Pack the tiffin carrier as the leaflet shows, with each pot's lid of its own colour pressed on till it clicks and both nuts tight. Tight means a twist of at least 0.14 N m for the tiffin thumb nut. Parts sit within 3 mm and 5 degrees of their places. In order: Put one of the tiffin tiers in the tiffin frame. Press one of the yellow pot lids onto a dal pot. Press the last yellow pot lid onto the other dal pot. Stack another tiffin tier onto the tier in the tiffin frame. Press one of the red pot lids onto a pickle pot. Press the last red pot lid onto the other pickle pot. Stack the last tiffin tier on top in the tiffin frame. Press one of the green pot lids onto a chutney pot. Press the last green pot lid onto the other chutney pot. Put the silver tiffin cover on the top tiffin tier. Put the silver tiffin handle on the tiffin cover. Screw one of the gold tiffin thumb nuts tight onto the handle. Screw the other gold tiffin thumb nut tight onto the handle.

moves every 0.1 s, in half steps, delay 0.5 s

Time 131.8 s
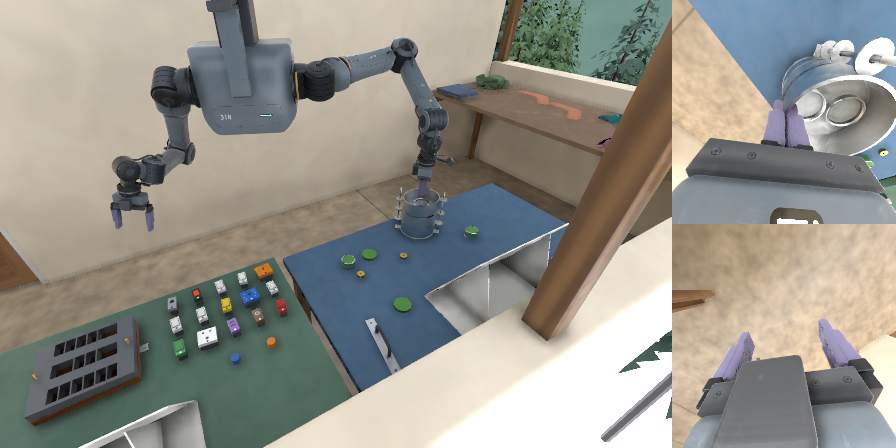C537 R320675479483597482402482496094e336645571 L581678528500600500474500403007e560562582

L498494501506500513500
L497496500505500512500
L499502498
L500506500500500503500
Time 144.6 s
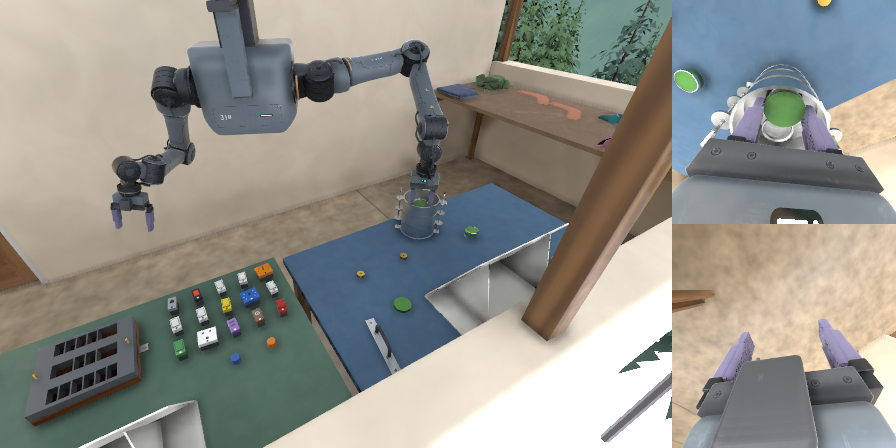C537 R320675479483597482402482496094e336645571 L576677506500600500403500524053e567562564

hold
hold
hold
hold
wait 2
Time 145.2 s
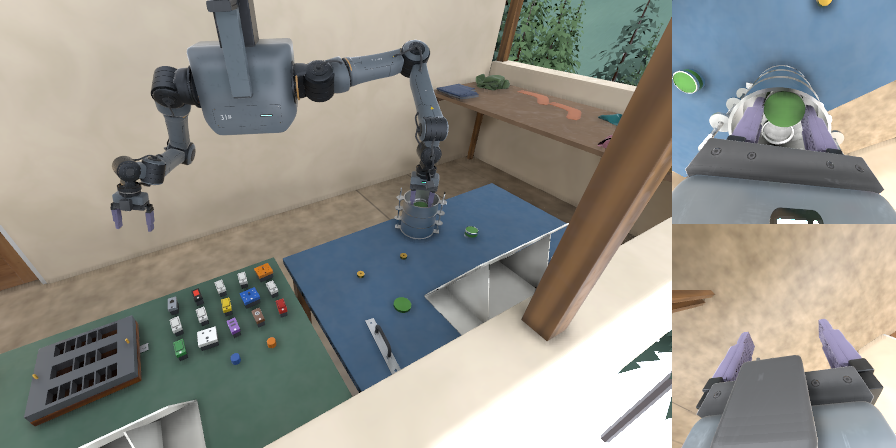C537 R320675479483597482402482496094e336645571 L576678506500600500403500524066e567562564

hold
hold
hold
hold
L500478500e496500511
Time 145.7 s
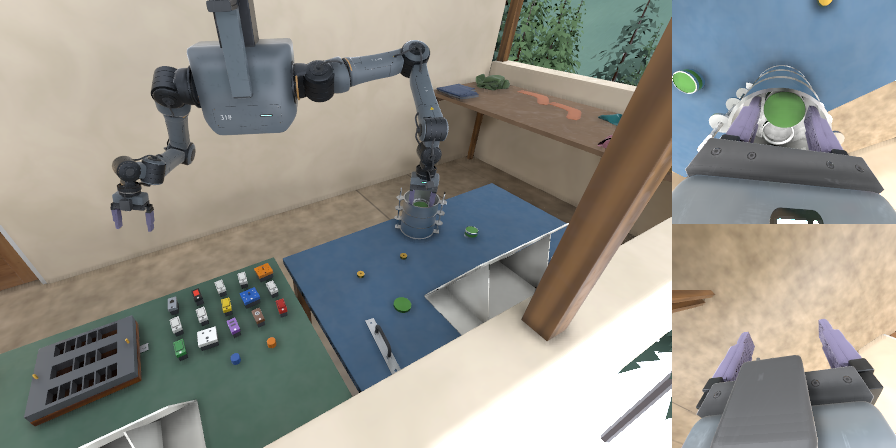C537 R320675479483597482402482496094e336645571 L576678506500600500403500524058e567562564

L499456498e493494522
L499448493
L494450481
L487466451
L479486423501500502514
L471504406
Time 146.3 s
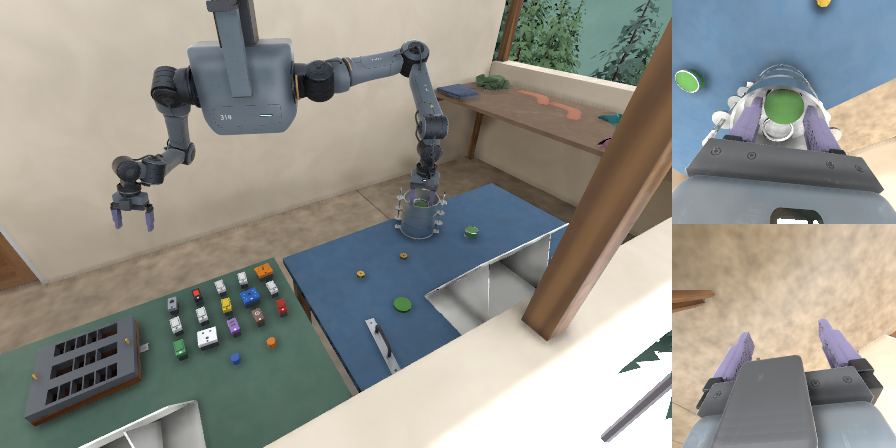C537 R320675479483597482402482496094e337645571 L576673506500600500403500524058e566562566

L469518400
L469526400
L469530403
L469536403
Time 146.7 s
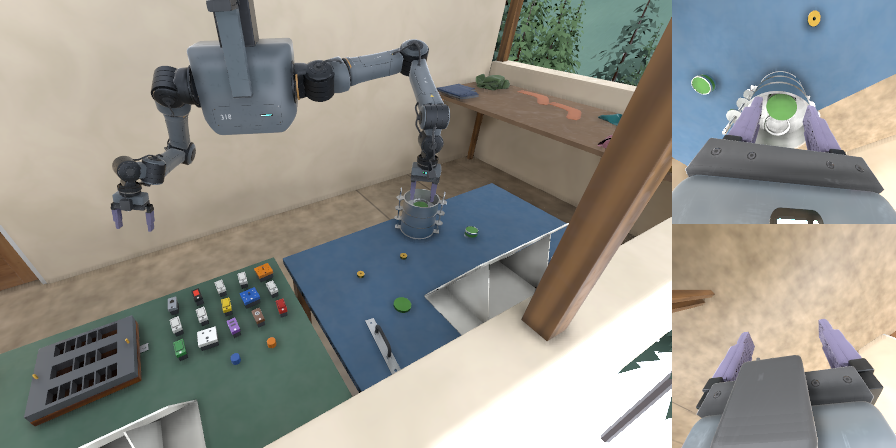C537 R320676479483597482402482496094e337645571 L574666499500600500403500524058e566562565

L469538403
L469538406
L469540406
L469540406e470536407
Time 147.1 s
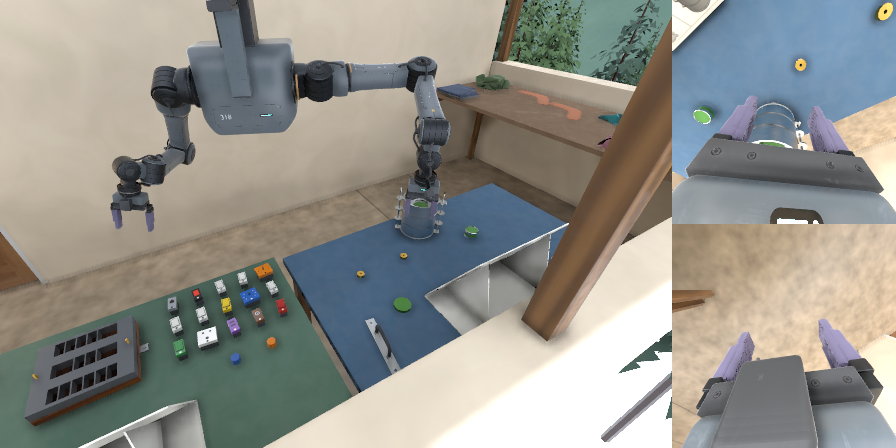C537 R320675479483597482402482496094e336645571 L566671474499600501403499524072e571574541

L470540407
L471540406
L470544407
L470542410
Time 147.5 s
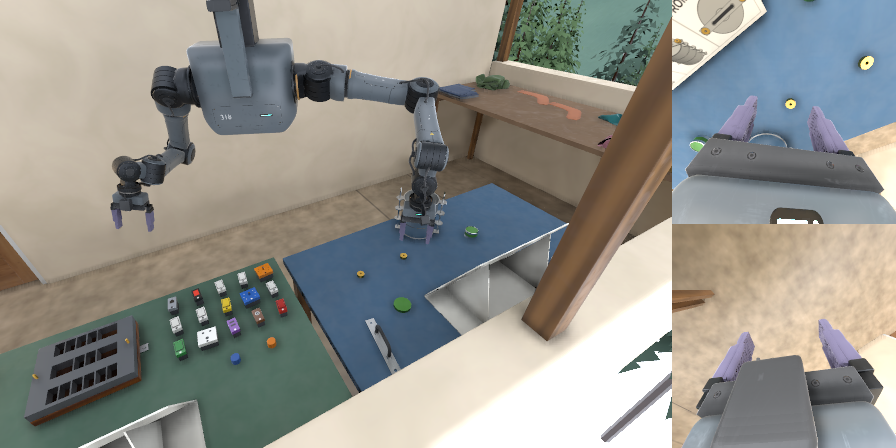C537 R320675479483597482402482496094e336645571 L560678455499600501403499524072e568582525

L472540416
L479530436
L486520459
L497510481
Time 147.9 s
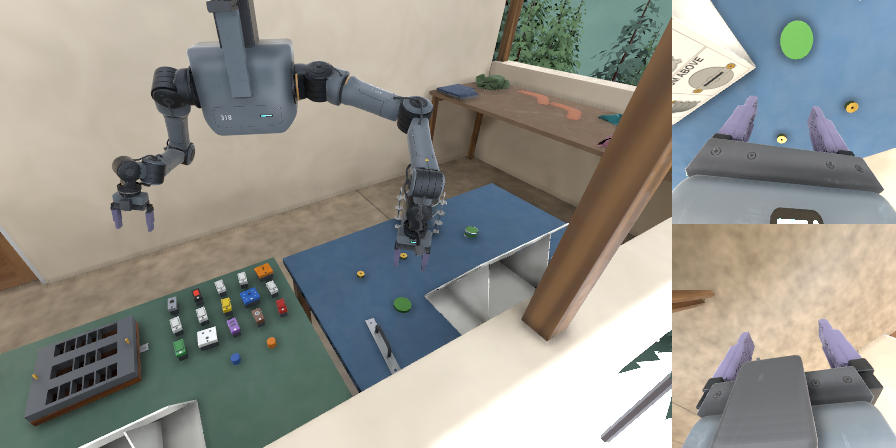C537 R320675479483597482402482496094e336645571 L552689432499600501403499524072e556593498

L500502494
hold
hold
L500508500
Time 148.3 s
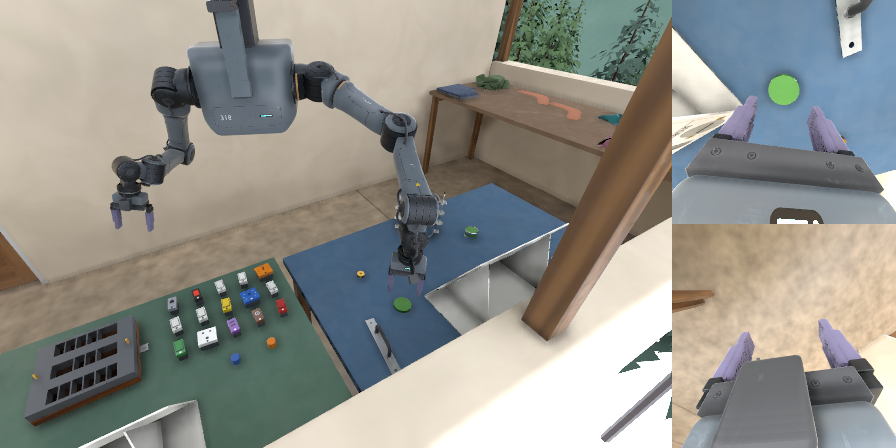C537 R320675479483597482402482496094e336645571 L547695418499600501403499524072e545597485

L501520502
L501536502
L500546500499500498500
L500544500
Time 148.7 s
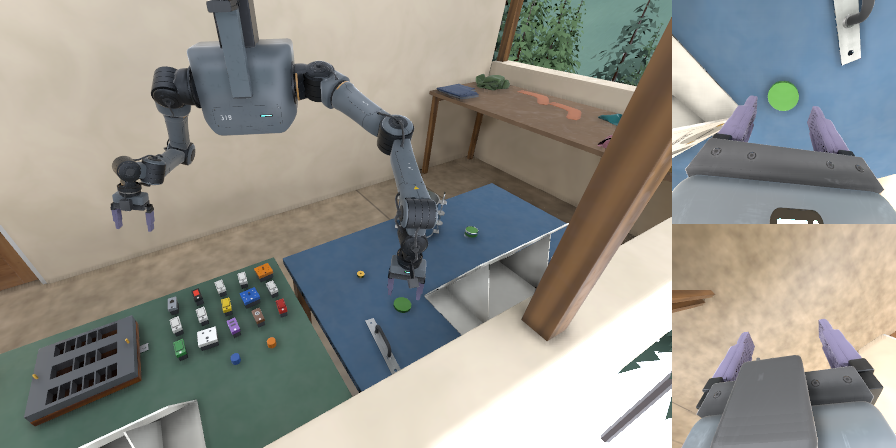C537 R320675479483597482402482496094e336645571 L547696416500600500403500524072e542597483

L499538498
L500526500
L500516500
hold
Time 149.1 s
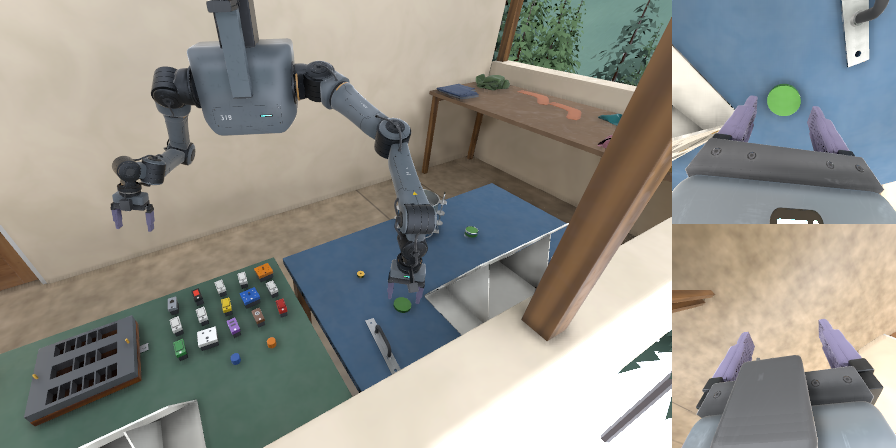C537 R320675479483597482402482496094e336645571 L547702416500600500403500524072e540600482

hold
hold
L500500500500500500460
L500500500500500500460
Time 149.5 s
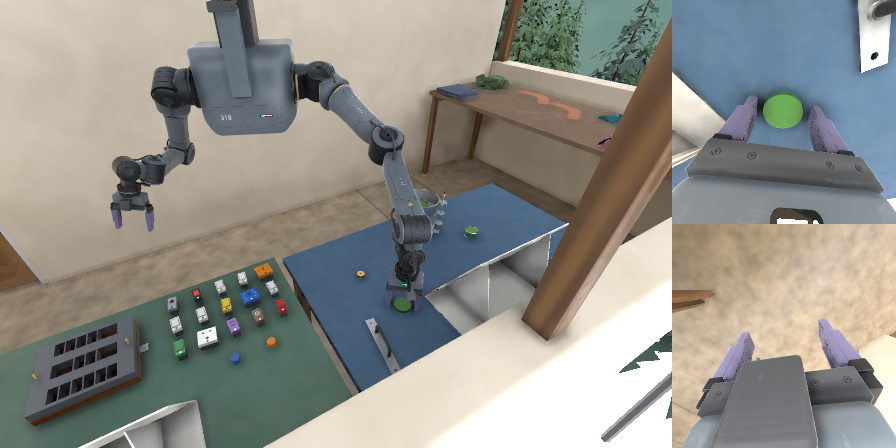C537 R320675479483597482402482496094e336645571 L547709416500600500403500524072e535604480

L500500500500500500460
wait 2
L500500500500500500460
L500500500500500500490
L500500500500500500490
L500500500500500500490
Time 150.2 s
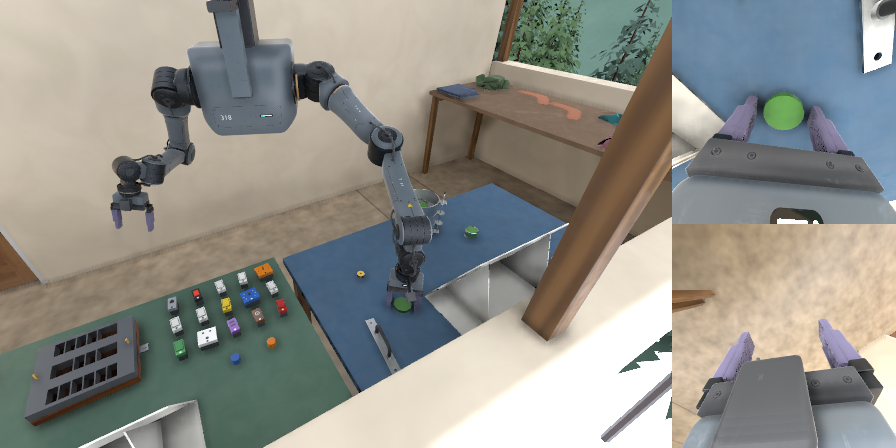C537 R320675479483597482402482496094e336645571 L547710416500600500403500524072e535604479

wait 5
L500482500
L501464502
L509458513
L516460534
L528464560
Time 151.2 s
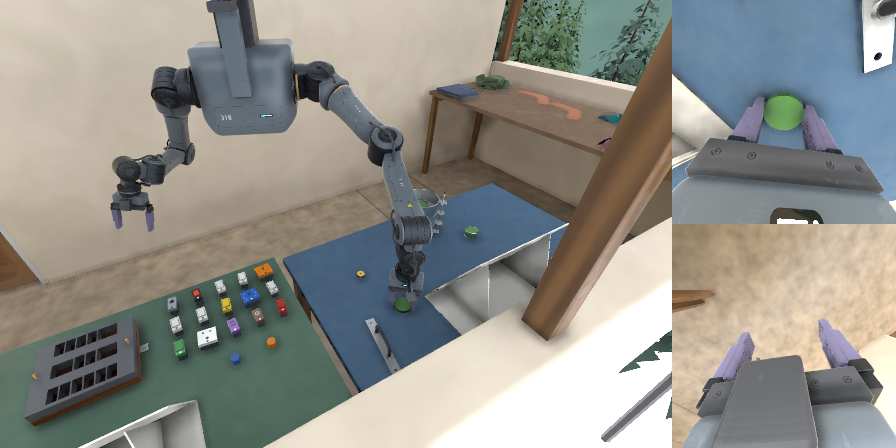C537 R320675479483597482402482496094e336645571 L547710416500600500403500524053e535604479

L542470580
L553478586
L559484587
L563488583
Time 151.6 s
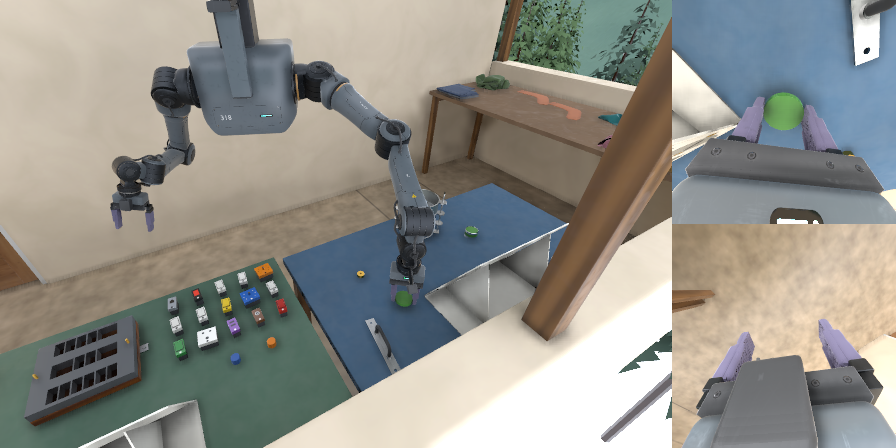C537 R320675479483597482402482496094e336645571 L549701420501600500403501524053e544600486

L567492580
L570494577
L571494576
L572496578
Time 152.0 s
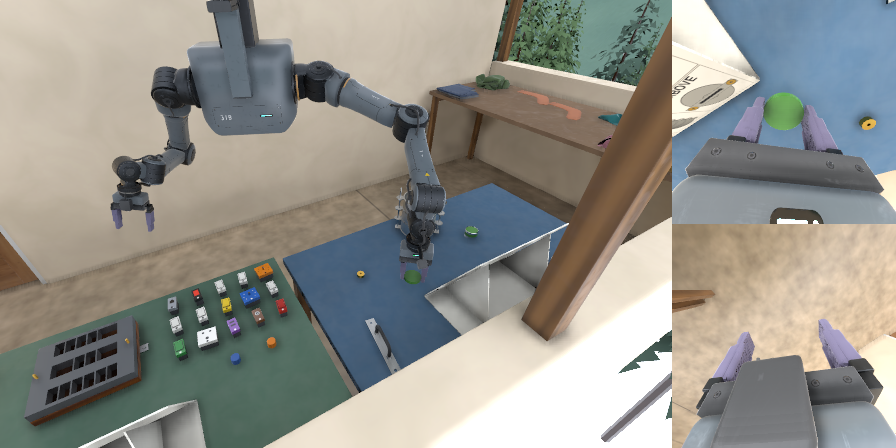C537 R320675479483597482402482496094e336645571 L559696436501600500403501524053e556595499

L574498576
L573496575
L574496573
L574498573
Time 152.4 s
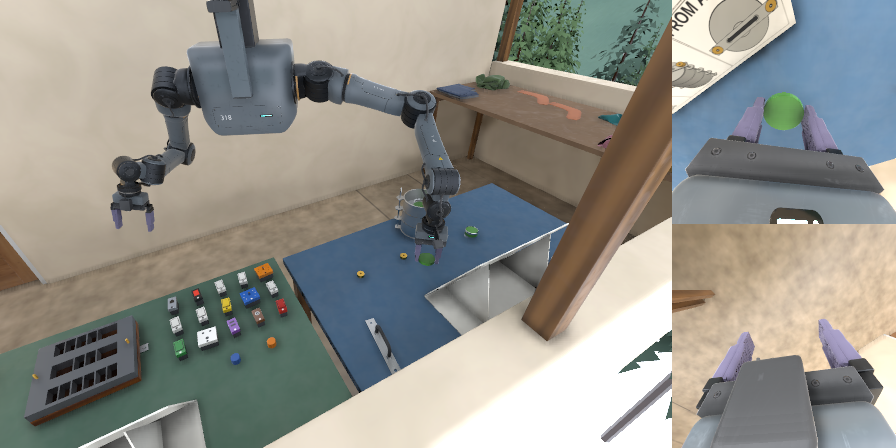C537 R320675479483597482402482496094e336645571 L574694454500600500403500524053e565590516

L574498573
L575498575
L574498573
L574498573
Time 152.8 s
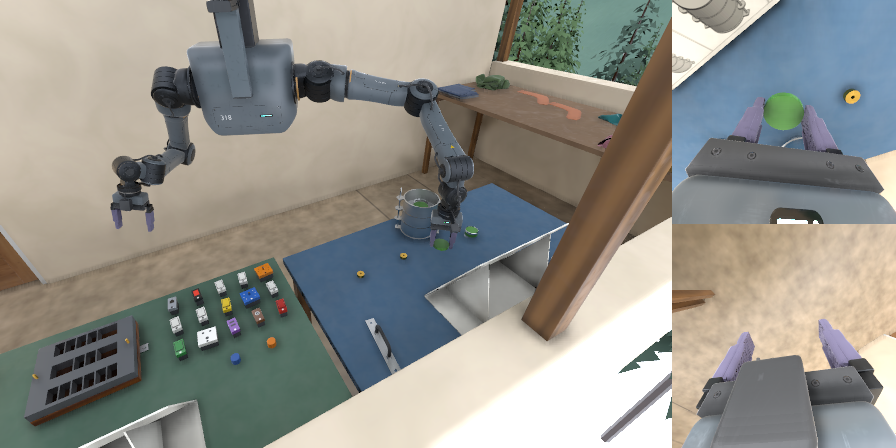C537 R320675479483597482402482496094e336645571 L590693471500600500403500524053e569584528

L574498573
L573498572
L568500566
L550500549
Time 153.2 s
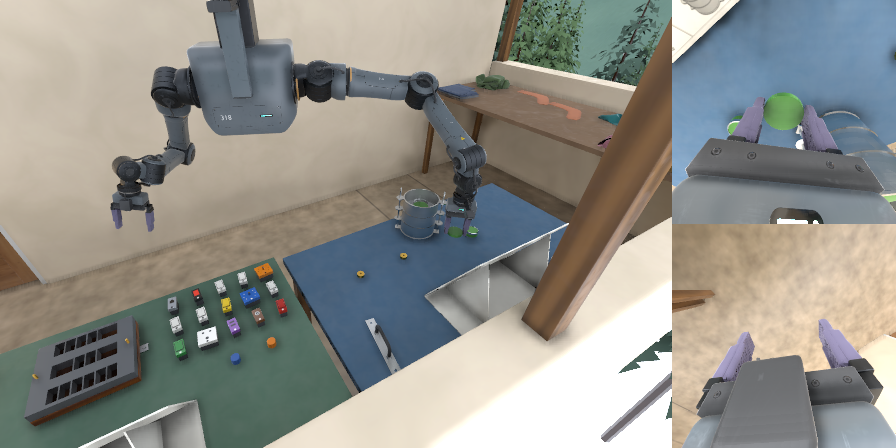C537 R320675479483597482402482496094e336645571 L607693487500600500403500524053e570581535

L532500531
L515500514
hold
hold
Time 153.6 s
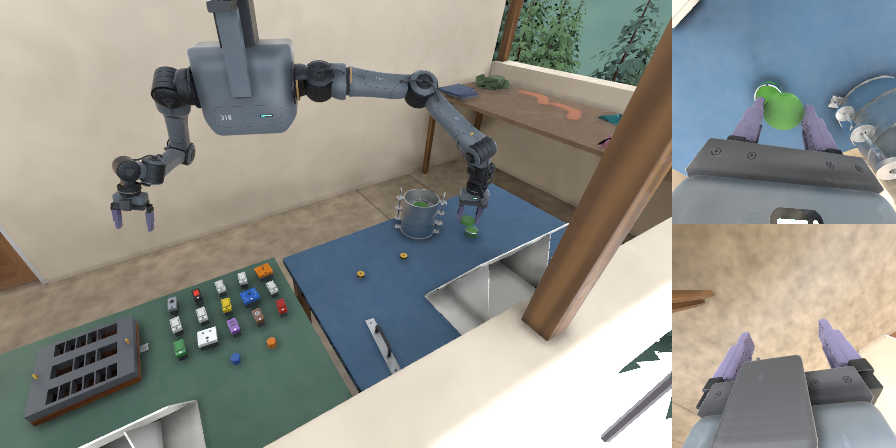C537 R320675479483597482402482496094e336645571 L623692503500600500403500524053e570581538

L500500500
L500500497
L498504489
L495510476
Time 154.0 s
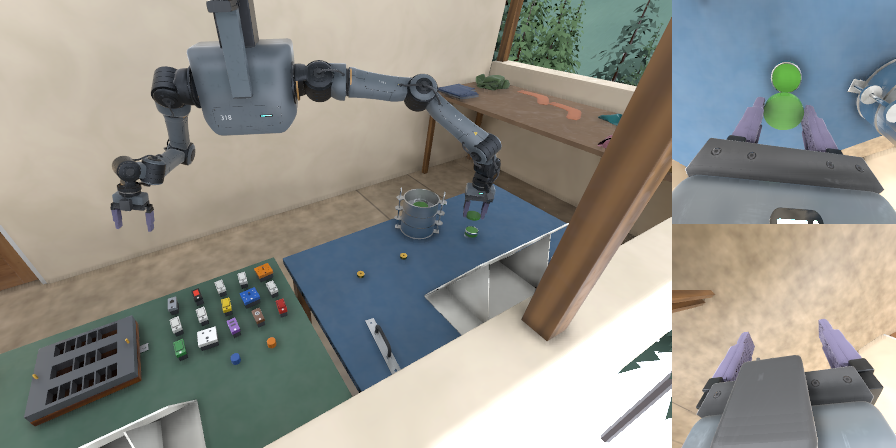C537 R320675479483597482402482496094e336645571 L629692509500600500403500524053e570583536

L493522464
L492534460
L493538474
L498534491
L501524502
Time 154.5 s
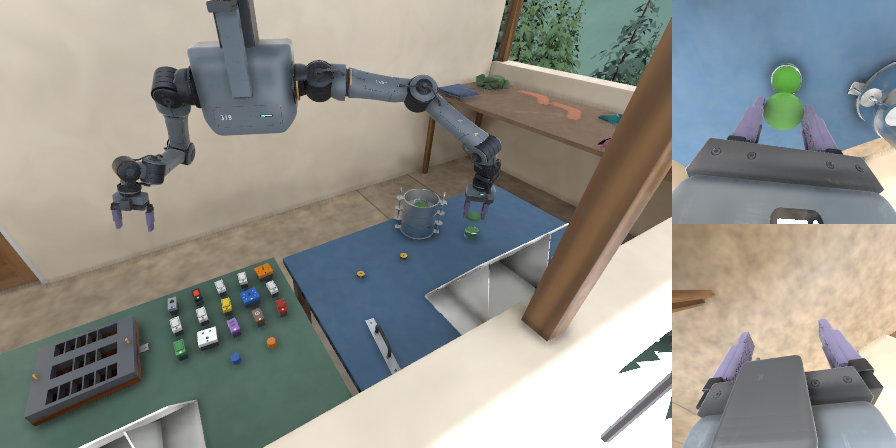C537 R320675479483597482402482496094e336645571 L629693508500600500403500524053e570584536

L501516502
L500512500
L499512498
L500508500
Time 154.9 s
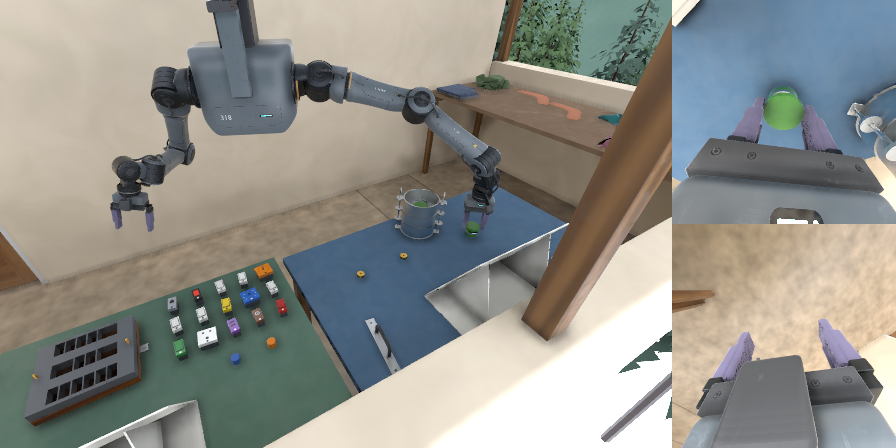C537 R320675479483597482402482496094e336645571 L627701501500600500403500524053e567592527

hold
hold
L499490498
L498468501
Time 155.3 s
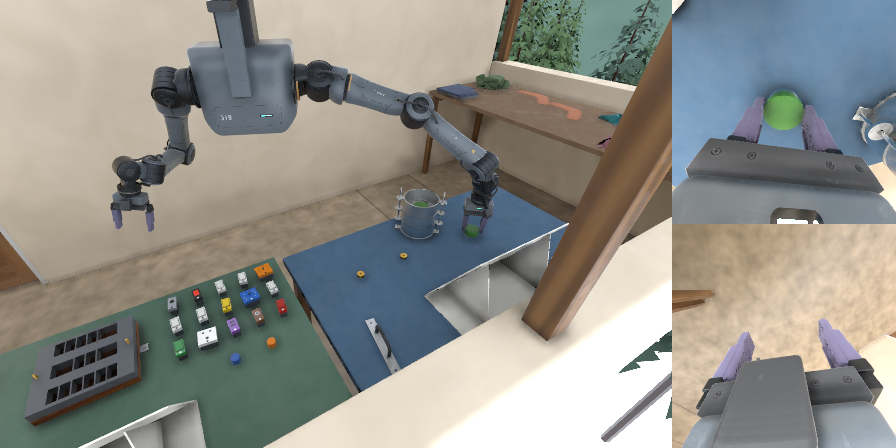C537 R320675479483597482402482496094e336645571 L628703501500600500403500524053e566595525

L498436507
L493416514
L478412527
L465418539
L459422544e498428586
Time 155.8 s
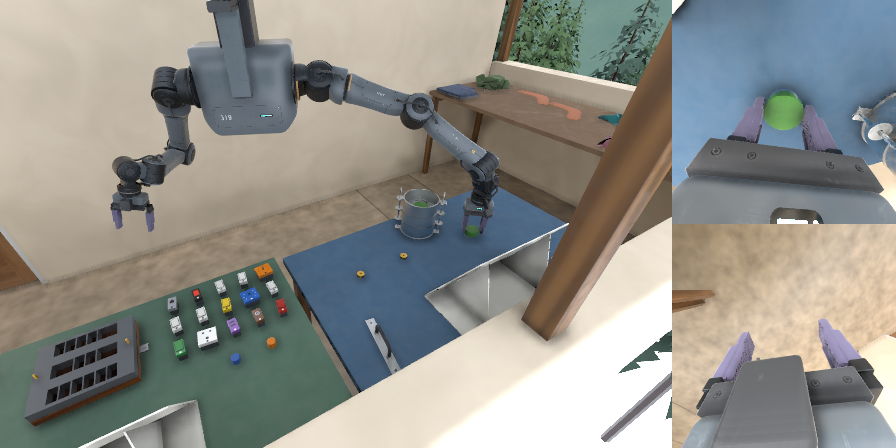C537 R320675479483597482402482496094e336645571 L627702501500600500403500524053e567592528

L454426545
L446432544
L440436544
L433442539
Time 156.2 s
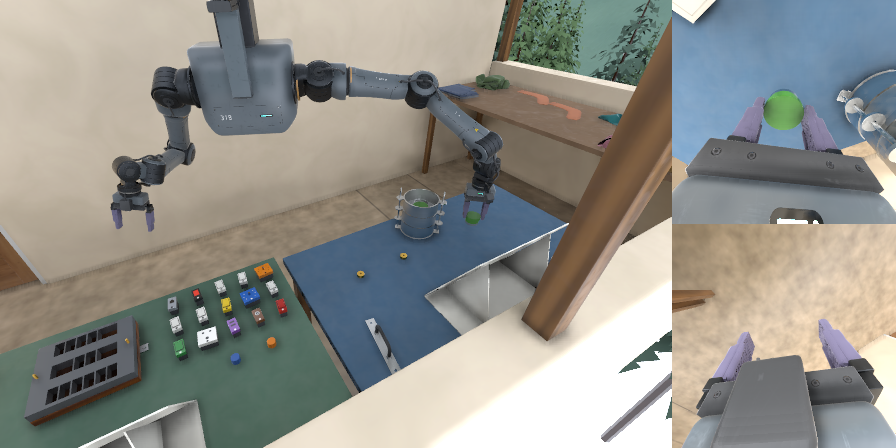C537 R320675479483597482402482496094e336645571 L624684505501600500403501524053e571573544

L427450534
L417468524e470470557
L411486511501502502500e475484548
L411506498
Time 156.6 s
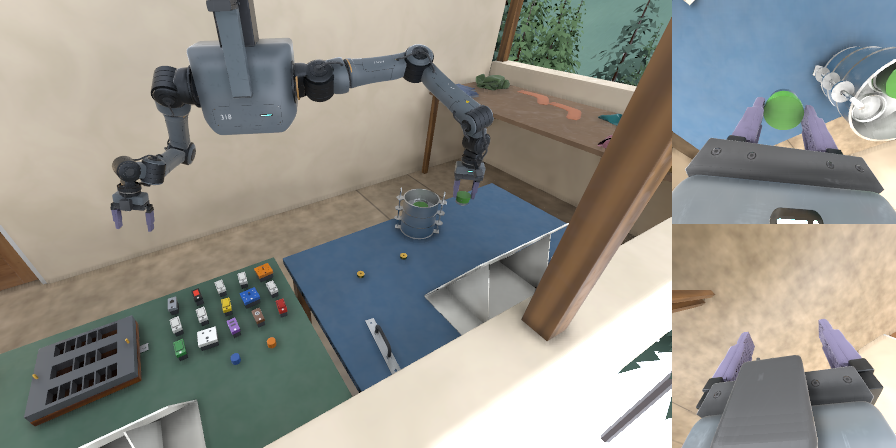C537 R320675479483597482402482496094e337645571 L615670514501600500403501524053e568563559

L418516491
L440516491
L462512496
L483508499
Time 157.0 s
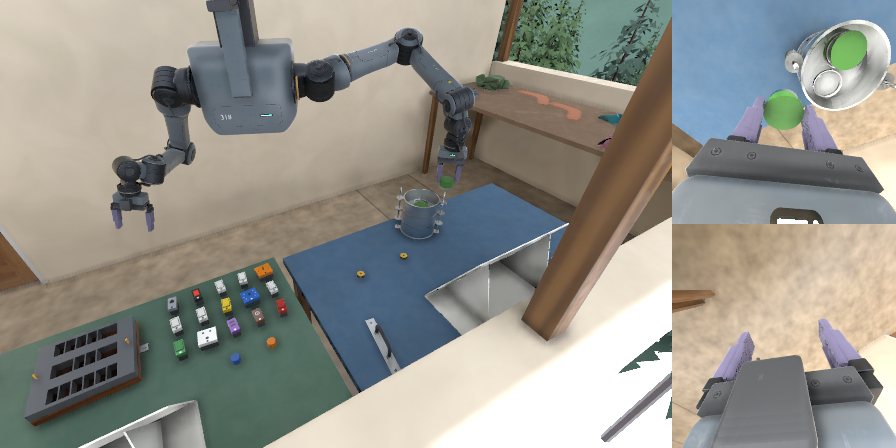C537 R320676479483597482402482496094e336645571 L599659521501600500403501524053e561553574

L496502498498500501500
hold
hold
L500512500
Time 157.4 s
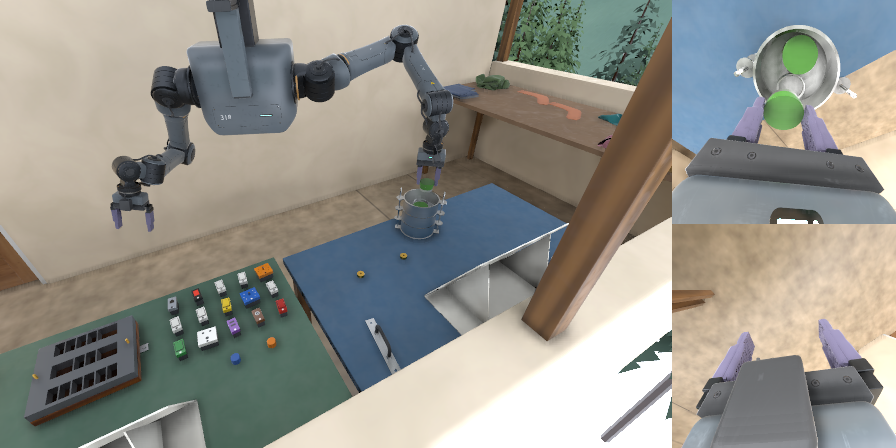C537 R320675479483597482402482496094e336645571 L581662520500600500403500525053e559552578

L500528500
L500544500e513520484
L502554499e514524483
L499546498
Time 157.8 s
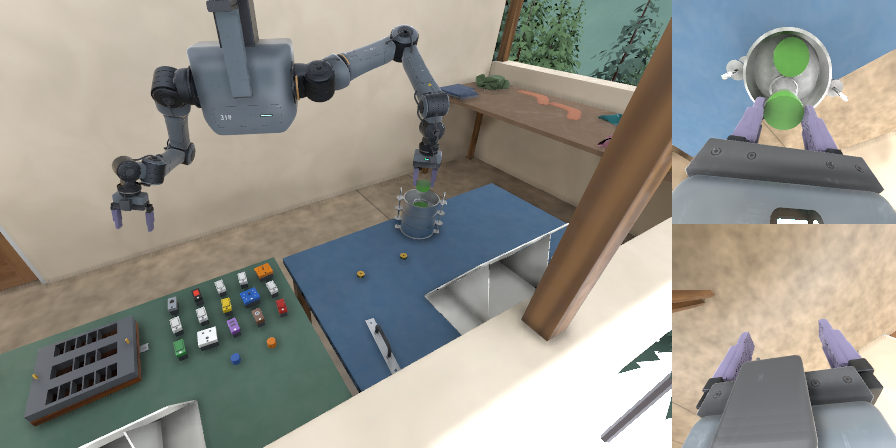C537 R320675479483597482402482496094e336645571 L579663520500600500403500525053e559552578

L498532501
L501520502
L500514500
L500508500
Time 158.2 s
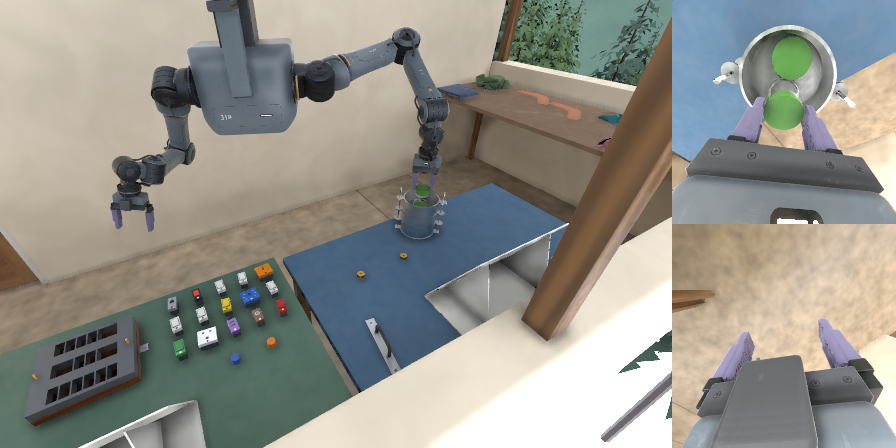C537 R320675479483597482402482496094e336645571 L579669520500600500403500525053e561555576

hold
hold
L500500500
hold
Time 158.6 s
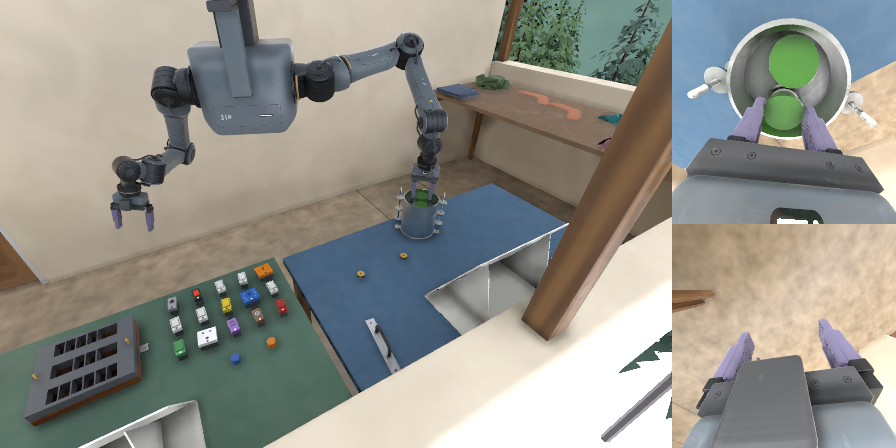C537 R320675479483597482402482496094e336645571 L579677520500600500403500525053e563558573

hold
hold
L500500500500500500514
L500500500500500500506
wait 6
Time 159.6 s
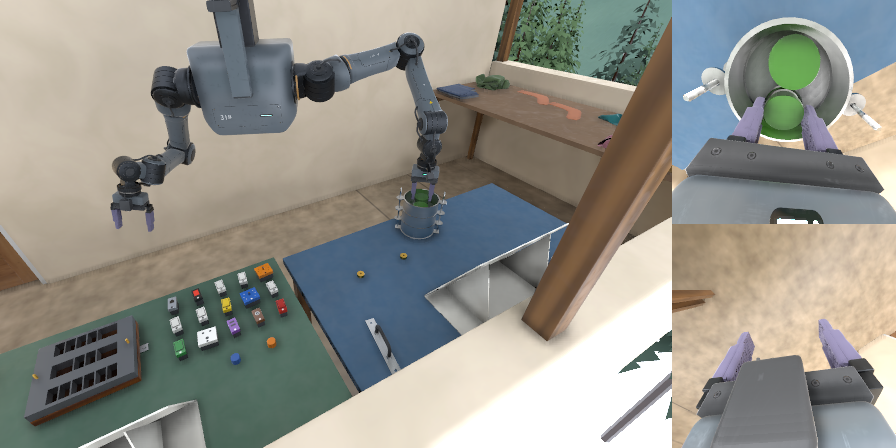C537 R320675479483597482402482496094e336645571 L579677520500600500403500525054e563558573

L500482500
L500464500
L503450503500498500500
L509446508
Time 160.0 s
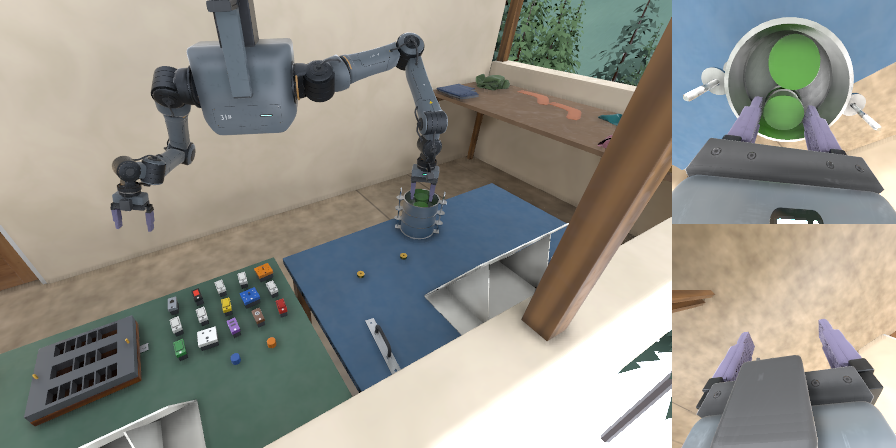C537 R320675479483597482402482496094e336645571 L579677520500600500403500525059e563558573

L521464519500498500500
L537488531501498502504e492494515
L556496547501496502500e492498515
L568500557500494500500
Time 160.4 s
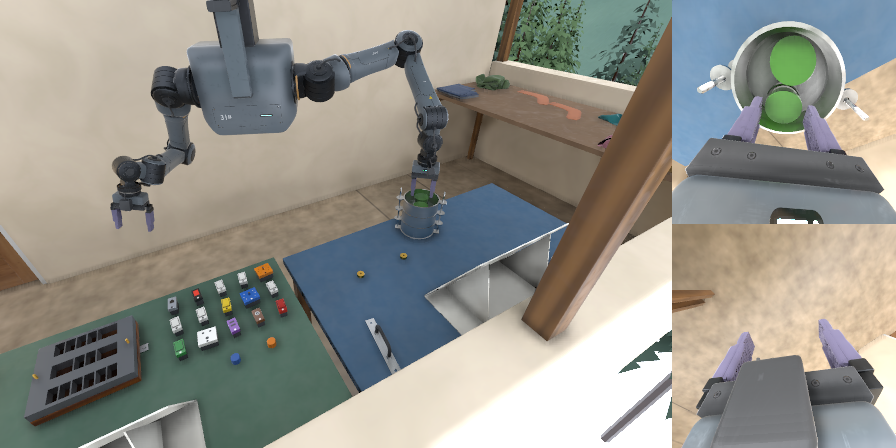C537 R320675479483597482402482496094e336645571 L579672520500600500403500525059e562556574

L571516560500492500500
L570532556502492499497
L563544551502494499500
L556548547499496498500
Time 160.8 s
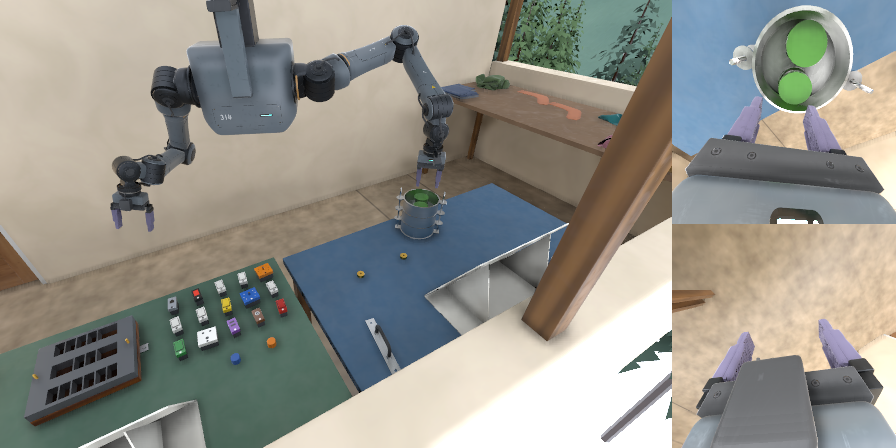C537 R320675479483597482402482496094e336645571 L588665527500600500402500522059e559552580

L542536533e511526491
L525522520
L511512509502498499500
L503504503
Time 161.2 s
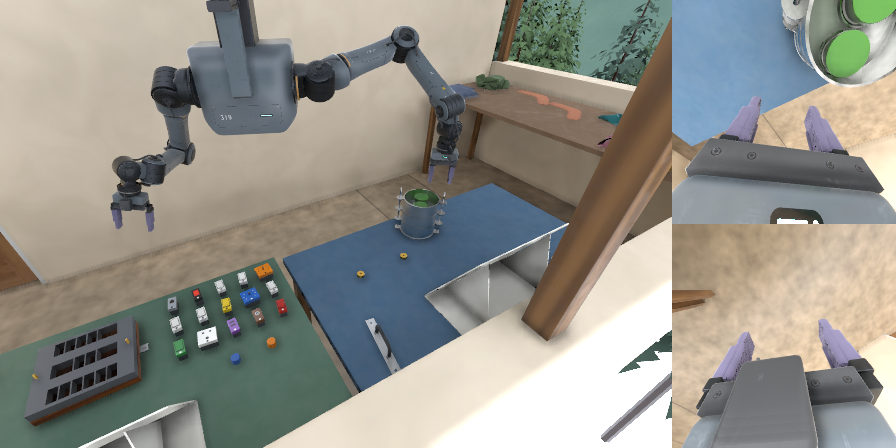C537 R320675479483597482402482496094e336645571 L603672540499600501401499517063e560554577

L500500500500500500500
hold
hold
hold
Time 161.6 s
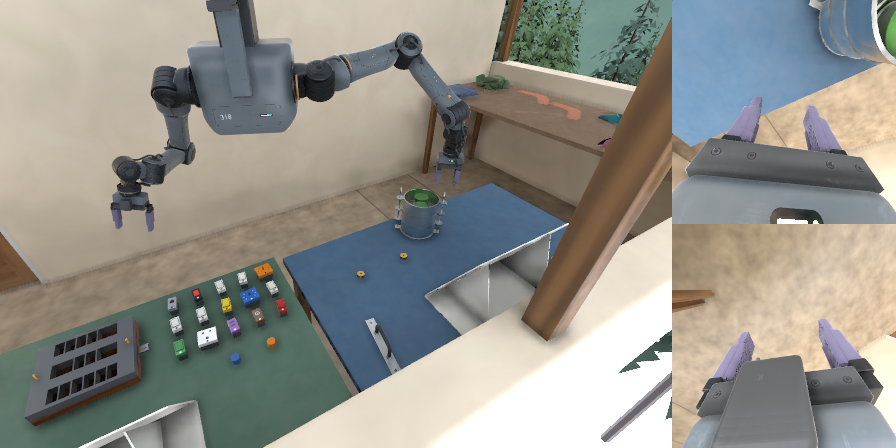C537 R320675479483597482402482496094e337645571 L609678545500600500401500515060e562558576

B502501500
B507504502
B515508504
B524512505
B531515506
B537519508
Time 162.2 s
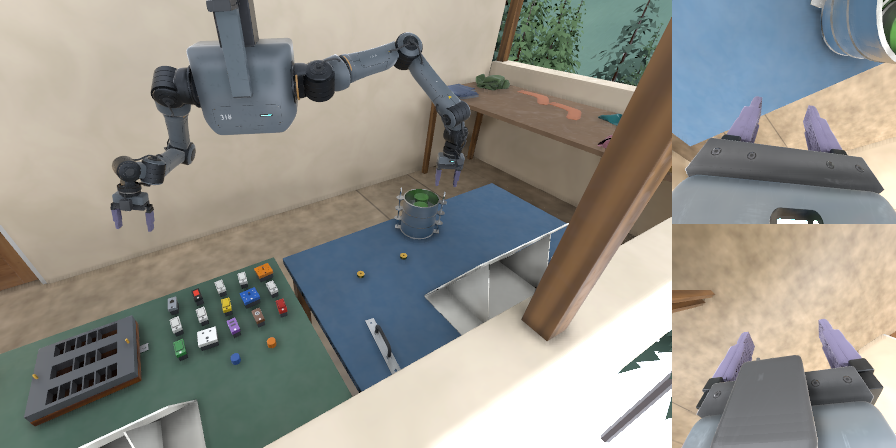C537 R320675479483597482402482496094e337645571 L609678545500600500401500515060e562558576

B543523510
B549525511
B553527511
B556529512
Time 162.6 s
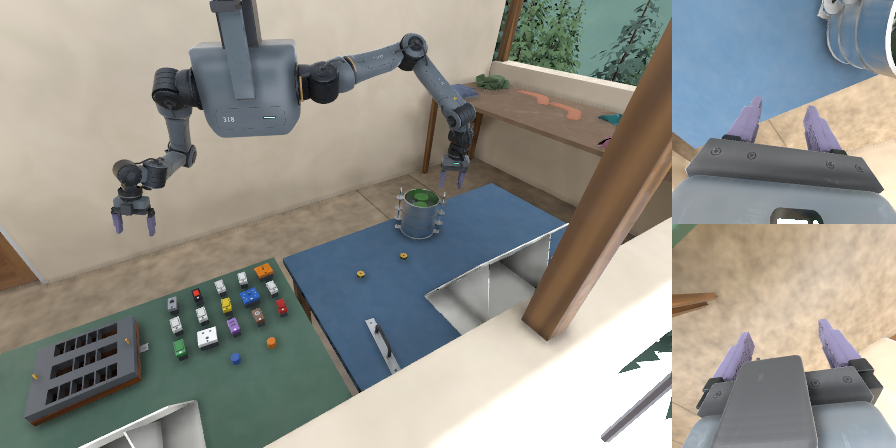C537 R325675471484597482402482495094e340645564 L614678540500600500401500514060e565558571

B558531513
B559531513
B560531513
B559530513
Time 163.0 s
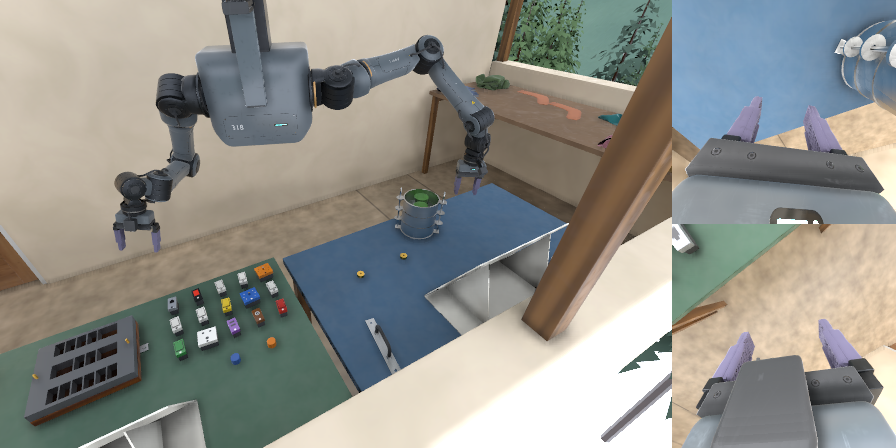C537 R341675444484597481402482491094e354645536 L627678524500600500401500511060e579558552

B557529512
B554528511
B549526511
B544523510
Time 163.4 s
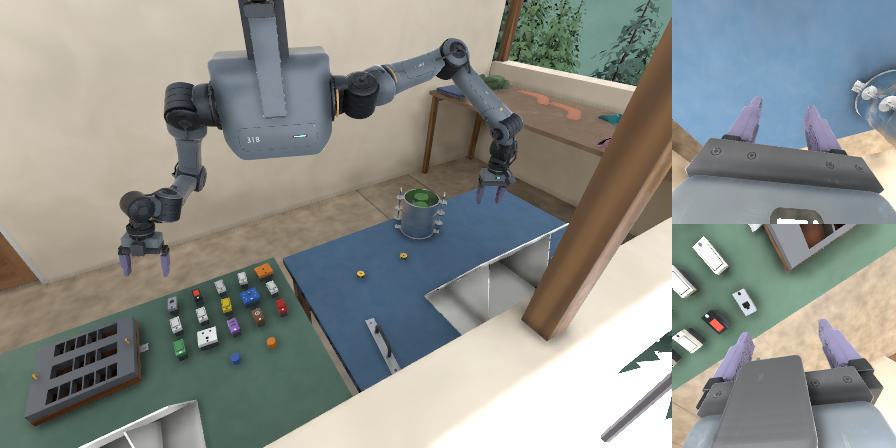C537 R359675419485597481402482488094e366645515 L642678508500600500400500507060e590558538

B539520509
B533517507
B526513506
B518509504
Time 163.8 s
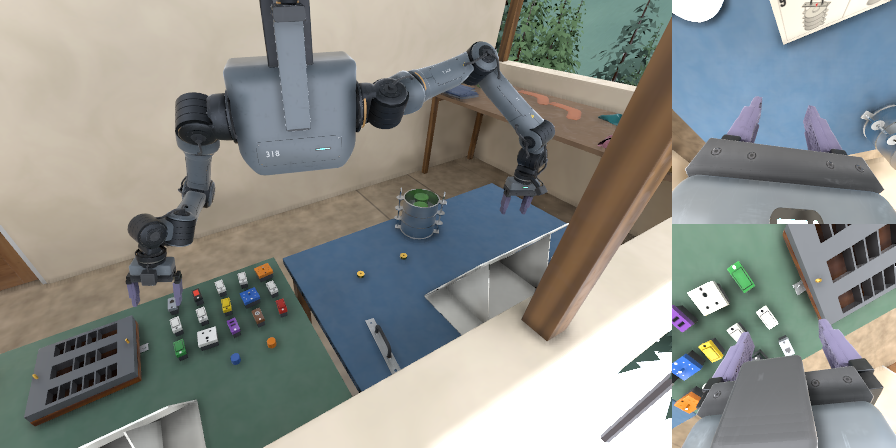C537 R378675392486597480403482484094e382645488 L658678492500600500400500503060e605558519

B510505502
hold
hold
L511508491500486500500 B500500500
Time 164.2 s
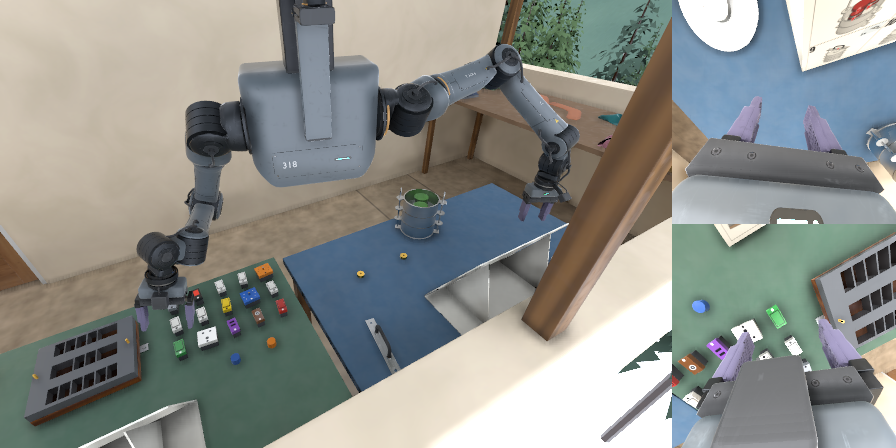C537 R392675375486597480403482482094e394645470 L669678482500600500400500501060e616558507

L526514478500470500500
L542522463500444500500
L551528458500422500500
L553530454500412500500
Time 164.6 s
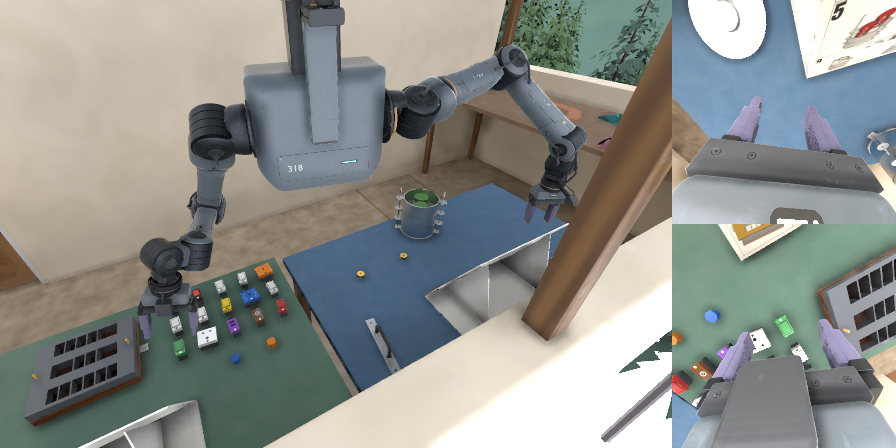C537 R395675372486597480403482481094e397645464 L671678480500600500400500500060e619558503

L553528457500408500500
L551528458500406500500
L551528458502408499500
L553528457500412497500
